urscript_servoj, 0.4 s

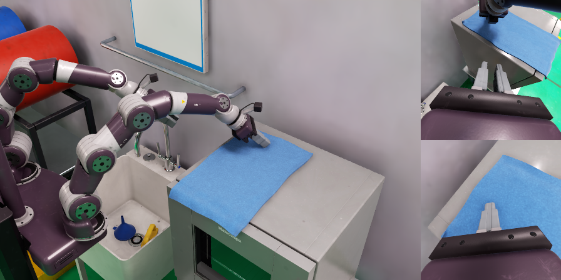R joints 20 27 14 68 -35 34 -130, 612 -466 1441, 49 -52 -70, -73 -69 0, 0. L joints -40 -2 33 76 43 26 128, 434 -214 1514, 39 -72 -58, -88 -48 0, 18. Torso joints 992. Camera -392 -1087 2308, 61 53 -59, 65 -76 -1
servoj([0.3482, 0.4713, 0.2504, 1.1793, -0.6126, 0.5912, -2.2717]) # right
rq_move(255) # right
servoj([-0.7007, -0.0349, 0.5825, 1.3274, 0.7420, 0.4539, 2.2305]) # left
rq_move(206) # left
set_torso([0.992])

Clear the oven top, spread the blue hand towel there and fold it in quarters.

servoj([0.4453, 0.3670, 0.1968, 1.2729, -0.2945, 0.5292, -2.6474]) # right
rq_move(214) # right
servoj([-0.7027, -0.0700, 0.6192, 1.3338, 0.7867, 0.4499, 2.1448]) # left
rq_move(198) # left
